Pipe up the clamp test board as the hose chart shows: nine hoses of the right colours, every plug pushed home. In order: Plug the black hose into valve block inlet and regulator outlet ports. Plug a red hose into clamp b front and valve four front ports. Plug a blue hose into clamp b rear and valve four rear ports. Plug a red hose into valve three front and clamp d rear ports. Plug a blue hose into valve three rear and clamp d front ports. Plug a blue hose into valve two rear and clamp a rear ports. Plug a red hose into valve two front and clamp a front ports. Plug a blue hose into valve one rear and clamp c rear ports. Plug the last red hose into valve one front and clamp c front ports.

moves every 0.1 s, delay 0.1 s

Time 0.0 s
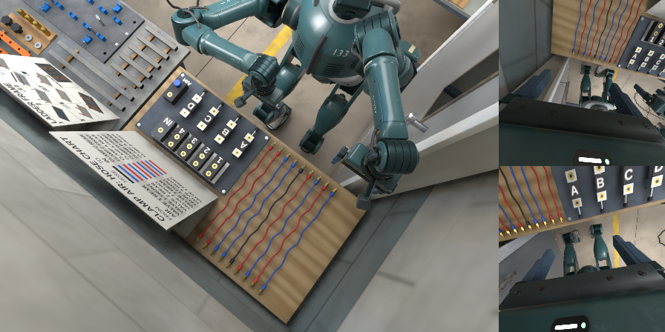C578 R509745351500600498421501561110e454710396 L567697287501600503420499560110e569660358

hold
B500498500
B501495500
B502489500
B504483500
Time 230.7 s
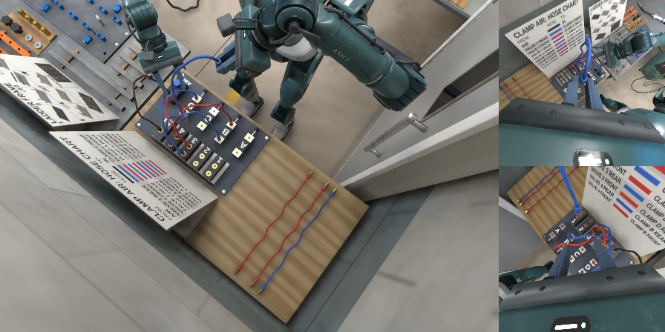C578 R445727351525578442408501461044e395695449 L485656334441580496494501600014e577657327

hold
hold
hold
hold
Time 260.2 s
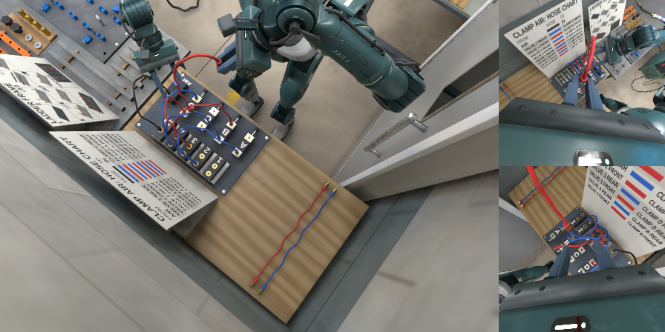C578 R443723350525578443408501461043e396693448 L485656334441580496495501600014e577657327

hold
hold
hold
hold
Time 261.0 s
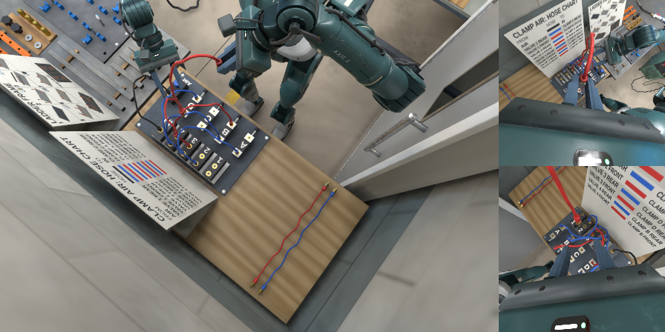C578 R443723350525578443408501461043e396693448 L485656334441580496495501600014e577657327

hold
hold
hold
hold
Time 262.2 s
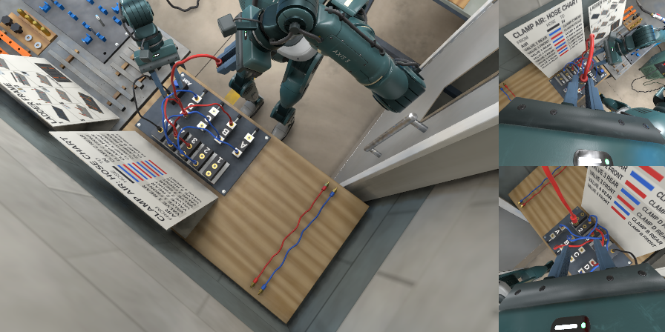C578 R443723350525578443408501461043e396693448 L485656334441580496495501600014e577657327

hold
hold
hold
hold
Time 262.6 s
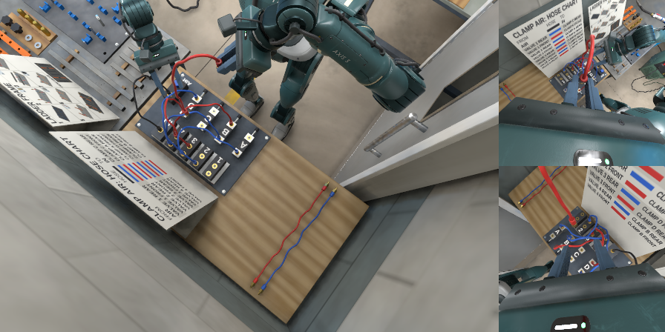C578 R443723350525578443408501461043e396693448 L485656334441580496495501600014e577657327

hold
hold
hold
hold
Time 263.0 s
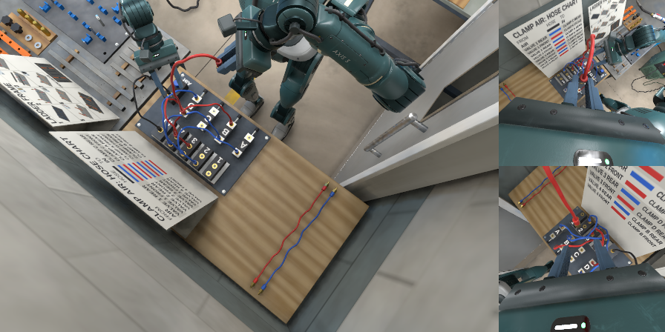C578 R443723350525578443408501461043e396693448 L485656334441580496495501600014e577657327

hold
hold
hold
hold
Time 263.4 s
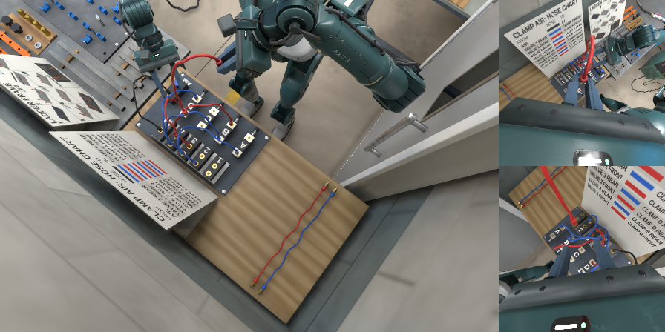C578 R443723350525578443408501461043e396693448 L485656334441580496495501600014e577657327

hold
hold
hold
hold
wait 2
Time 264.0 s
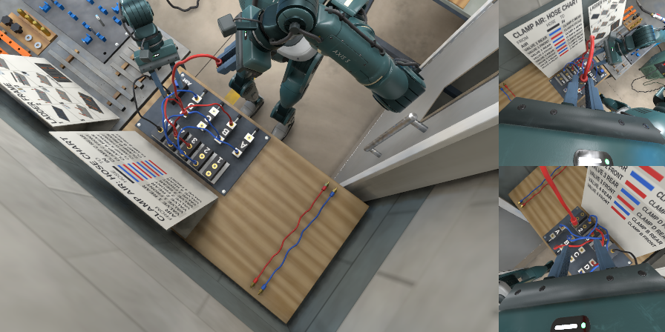C578 R443723350525578443408501461043e396693448 L485656334441580496495501600014e577657327

hold
hold
hold
hold
hold
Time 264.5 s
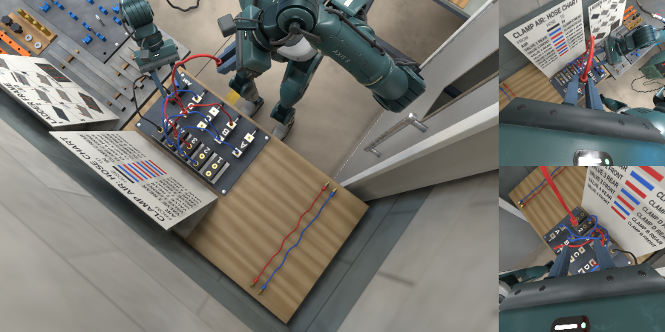C578 R443723350525578443408501461043e396693448 L485656334441580496495501600014e577657327

hold
hold
hold
hold
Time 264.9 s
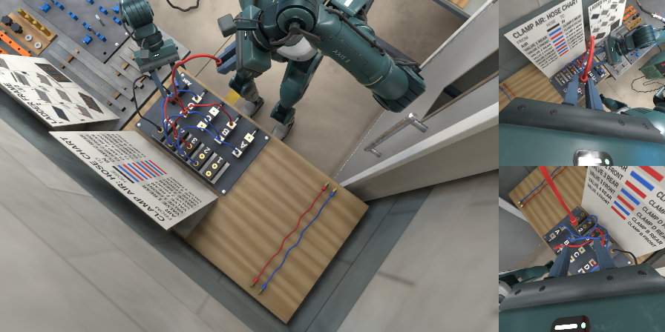C578 R443723350525578443408501461043e396693448 L485656334441580496495501600014e577657327

hold
hold
R501502499
R503504497500500500496
R506508494
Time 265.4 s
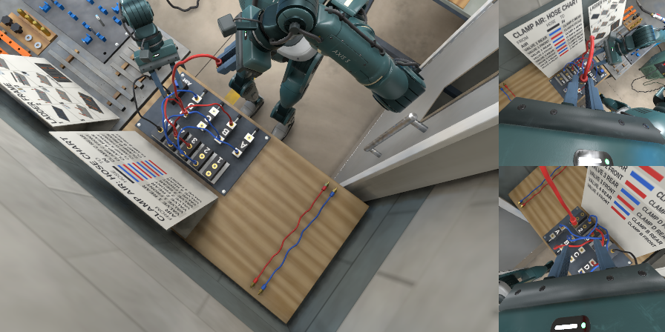C578 R444723350525578442408501461043e396693448 L485656334441580496495501600014e577657327

R509511490501500500495e502499487
R511513487
R511513485501500500496 L500500500
R511513484
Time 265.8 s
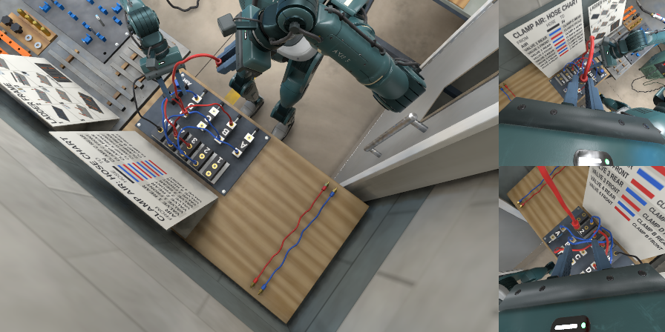C578 R447728346525578443408501461036e396693443 L485656334441580496495501600014e577657327

R510509482500500500497
R509506482
R508504484
R505502488
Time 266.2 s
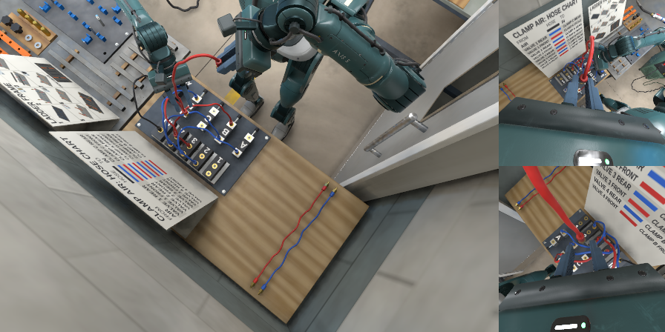C578 R452732338525579444408502461029e399695433 L485656334441580496495501600014e577657327

R503501492
hold
R500500499500500500503
hold
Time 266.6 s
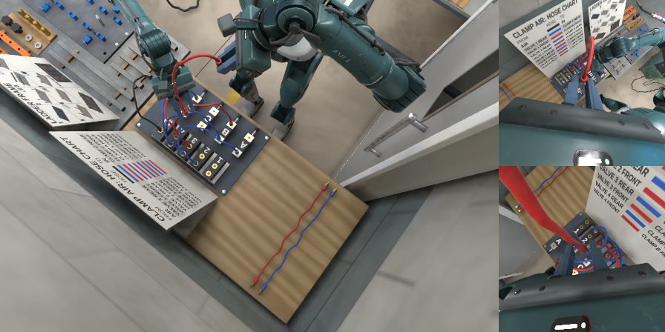C578 R453733335525579444408502461029e400695431 L485656334441580496495501600014e577657327

R500499500500500500496
hold
hold
hold
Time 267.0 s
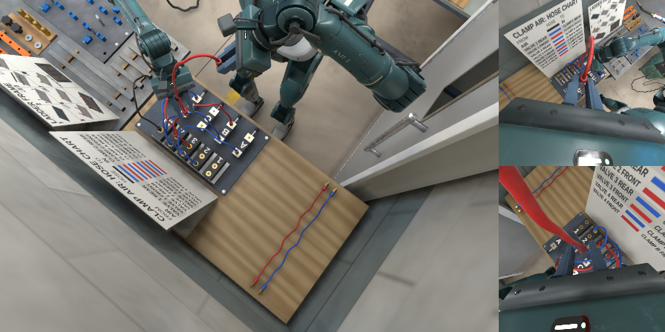C578 R453732335525579444408502461027e400695431 L485656334441580496495501600014e577657327

hold
hold
hold
hold
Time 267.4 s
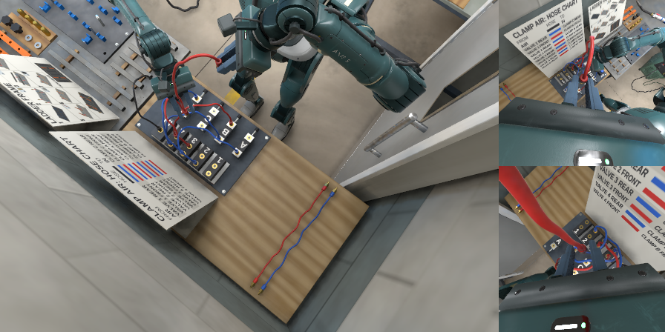C578 R453732335525579444408502461027e400695431 L485656334441580496495501600014e577657327

hold
hold
R500500500500500500472
hold
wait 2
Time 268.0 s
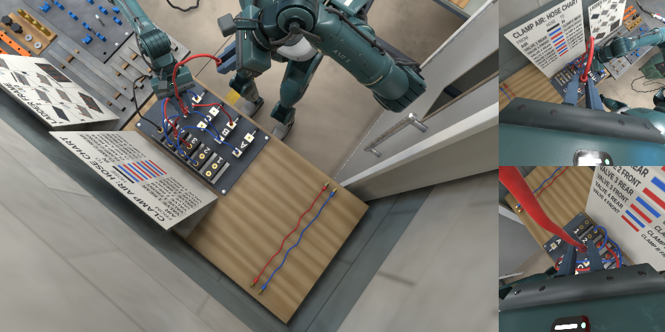C578 R453732335525579444408502461017e400695431 L485656334441580496495501600014e577657327

hold
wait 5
R502499500500501500500 L499503498500501500500
R505498501500503500500 L497508495500502500500
R511495502500505500500 L494515490500505500500
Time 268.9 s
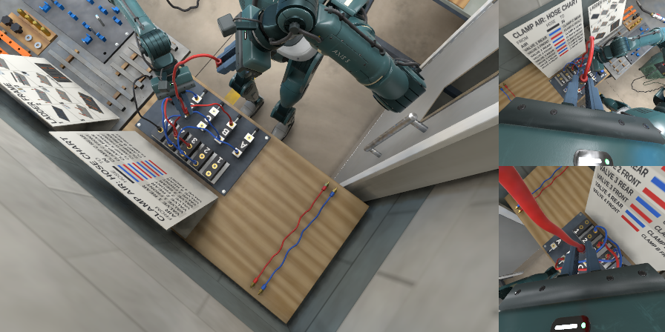C578 R454732335525579444408502461014e400694431 L485657334441580497496501600014e577657326

R516492502499507500500 L491522486500507500500e500513493
R521492503499508500500e505487491 L488528482500509500500
R522493503499509500500 L486531480500510500500
R524495502499510500500 L485531478500511501500
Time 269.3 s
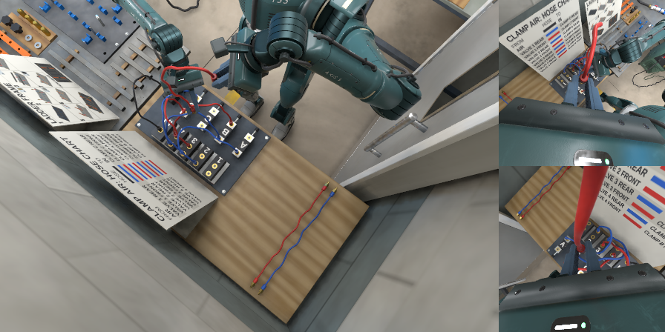C578 R460730336520578441404501470014e402691428 L481666329441581502506501600014e577663323

R525498501499511500500 L485531477500511501500
R527501499499511500500 L486533479500511500500
R528503498500510500500 L488534483499511500500e492516493
R527506498500510500500 L489536487499511500500
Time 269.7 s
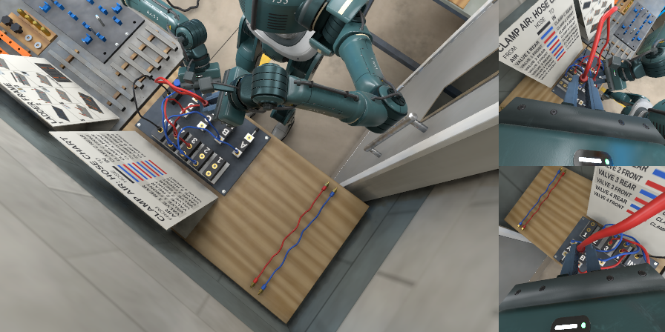C578 R470728337510577437401501486014e406687420 L475679319442580513522501598014e573672319

R526507498500510500500 L490536490500512500500
R526508499500510500500 L489539494500513500500
R526509499500510500500 L489540496500512500500
R527509500500510500500 L489540497500512500500e489517496
